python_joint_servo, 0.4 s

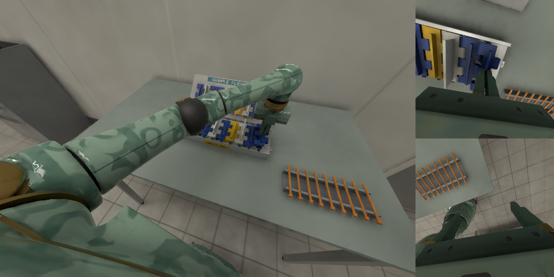R joints 124 85 -94 109 154 -140 80, 383 -458 1100, 1 0 -100, 0 -100 0, 110. L joints 82 -4 -61 50 102 -126 -82, 589 3 944, 0 -1 -100, 13 -99 1, 4. Torso joints 306. Base. Head 26 49. Camera 149 34 1339, 59 29 -75, 44 -90 0
right.servo_j([2.169, 1.478, -1.644, 1.903, 2.684, -2.451, 1.399])
right.gripper.move(0.110)
left.servo_j([1.436, -0.070, -1.057, 0.869, 1.783, -2.194, -1.426])
left.gripper.move(0.004)
torso.move(0.306)
base.move(0.000, 0.000, 0.000)
head.move(0.451, 0.848)

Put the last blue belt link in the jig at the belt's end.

left.servo_j([1.433, -0.068, -1.057, 0.869, 1.778, -2.190, -1.431])
left.gripper.move(0.000)
